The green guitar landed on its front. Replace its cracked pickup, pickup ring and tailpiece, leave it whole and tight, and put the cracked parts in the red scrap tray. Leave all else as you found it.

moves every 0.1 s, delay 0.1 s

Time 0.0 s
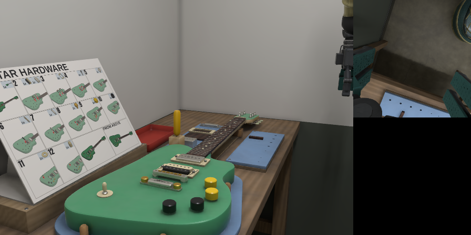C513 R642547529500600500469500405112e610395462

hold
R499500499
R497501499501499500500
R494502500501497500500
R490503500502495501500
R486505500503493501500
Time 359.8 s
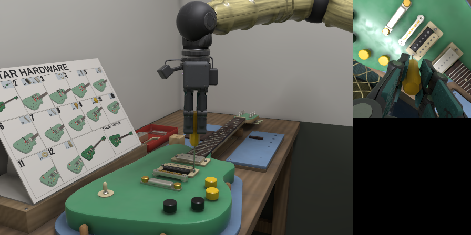C513 R513550441500600500502500600020e606477516

R500501501
R500502501
R500503501
R499504500e498505501
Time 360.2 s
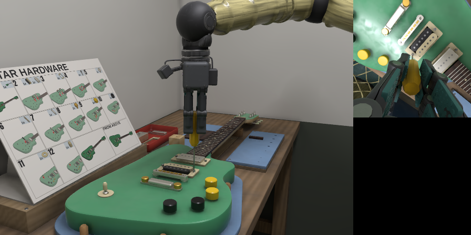C513 R513551441500600500502500600020e606477516

R500503499
hold
hold
hold
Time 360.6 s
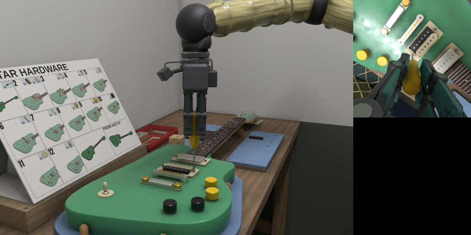C513 R513552441500600500502500600020e606479516

R499501500500522500500
R499501499500544500500e499493497
R499501499501552500500
R499501499501552500500e500491497
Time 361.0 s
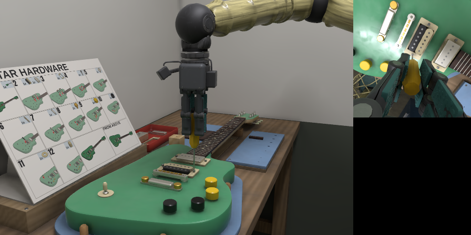C513 R512552441500600500542500591020e605475515

R499501500500551500500
R500501500500551501500e501491497
R500501500500552501500
R499501500500552500500e500490496
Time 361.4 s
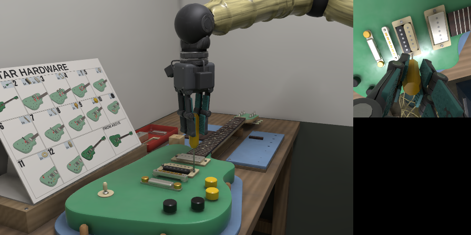C513 R512552441500600500594500534020e606471514

R499501498501551500500
R500501499501551500500e500489495
R501501500500552501500
R501501500500552501500e502491497
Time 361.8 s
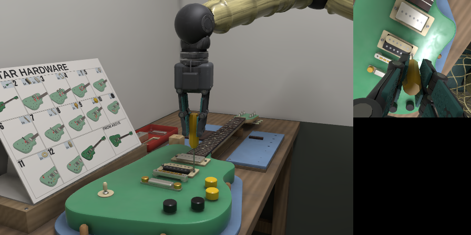C513 R512552441500600501591500458020e606466511

R500501500500551500500
R500501500500551500500e499489494
R500501500500551500500
R500501500500552500500e499486492
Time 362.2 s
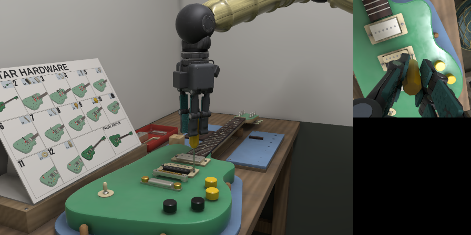C513 R513552441500600500534500406020e606461509

R499502500500552500500
R500502500500551500500e499485491
R500502499501551500500e499485491
R500501498501552500500
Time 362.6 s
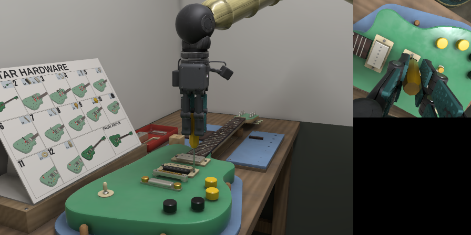C513 R513552441500600500458500409020e606454505

R500501499500553500500e499483488
R499501499500553500500
R499501500500554500500e499482487
R500502500500554501500
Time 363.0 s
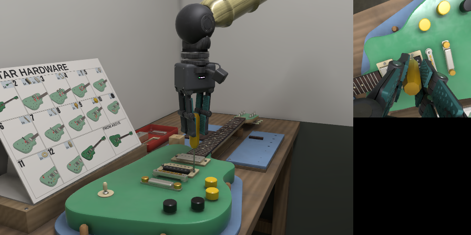C513 R512552441501600500405501468020e606446499

R500502500500554501500e499479483
R499502499501554500500e497478481
R499502499501555500500
R499502499501553500500e496473473
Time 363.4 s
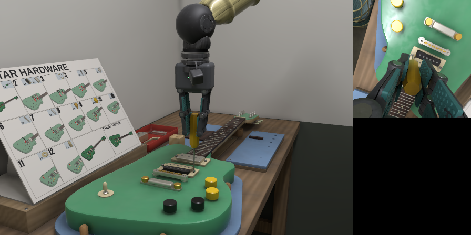C513 R512552441501600500412501548020e605436491

R501498499501532501500e499479478
R501494499501505501500e501485485
R500493500500481500500e502495496
R499496500500464499500e502508510
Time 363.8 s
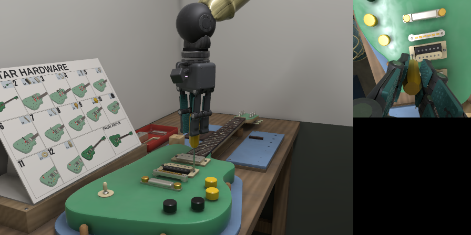C513 R512550441500600500432500573020e606430485

R500499500500455500500e502518520
R500500501500450500500e503523524
R501499500500447500500
R501499499500445500500e502525522
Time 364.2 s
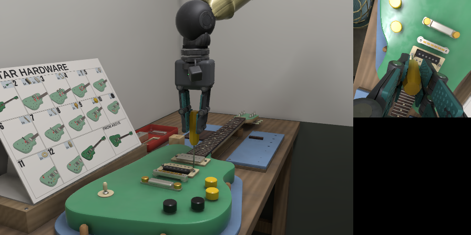C513 R512550441500600500401500512020e607438494

R500499499500445500500
R499501500500446499500e500523517
R500501499500447500500
R499500499500448500500e500521514
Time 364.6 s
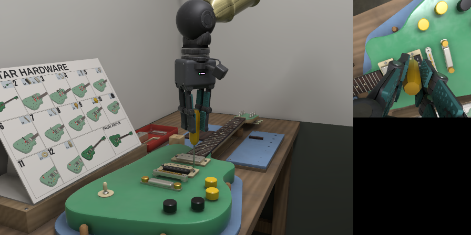C513 R512550441500600500424500435020e607448501

R500499499500447500500
R500501500500447500500e500519512
R500501500500448500500
R500500500500448500500e499517509
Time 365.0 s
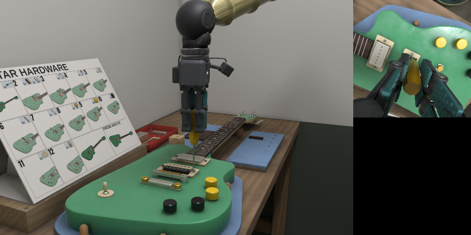C513 R513550441500600500494500400020e607456506

R499499499500448500500
R500500499500447500500e499516508
R500500499500447500500
R500501500500448500500e499515507
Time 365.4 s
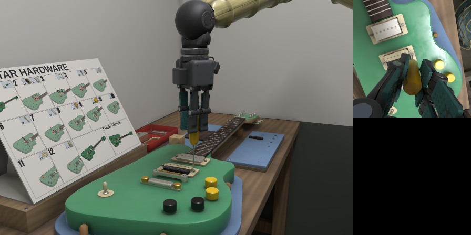C513 R513550441500600500568500426020e607462510

R500500500500448500500
R500500500500448500500e500514506
R500500499500448500500
R500500499500449500500e499513505
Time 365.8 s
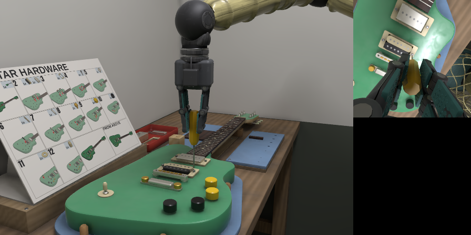C513 R512550441500600500600500496020e606468512

R500499500500450500500
R500500500500450500500e499512504
R500500499500450500500
R500501499500450500500e499511504
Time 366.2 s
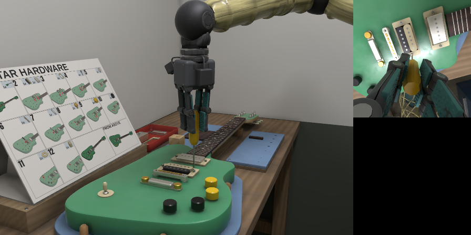C513 R512550442500600500574500567020e606473514

R499500499500453500500
R500500500500471500500
R500499500500490500500
hold
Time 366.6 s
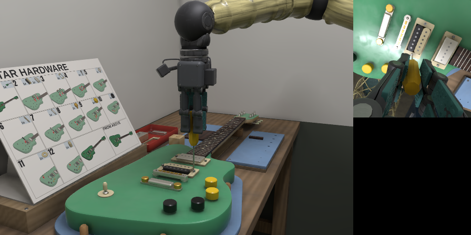C513 R512550442500600500529500596020e606475515

hold
R500502499500507500500
R501504498500513500500e499502500
R501505498500510500500
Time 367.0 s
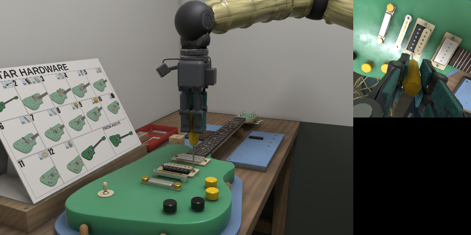C513 R512551442500600500535500594020e605475515

R500504499
R500502499
hold
hold
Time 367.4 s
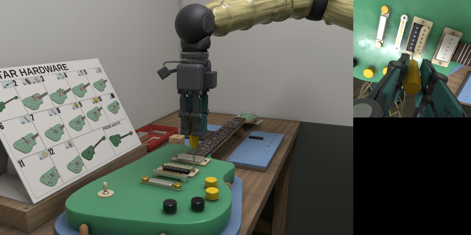C513 R512552441500600500541500591020e605476515

R500501500500522500500
R500501500500544500500e501493498
R500501500500551500500
R501501500500552500500e502490497
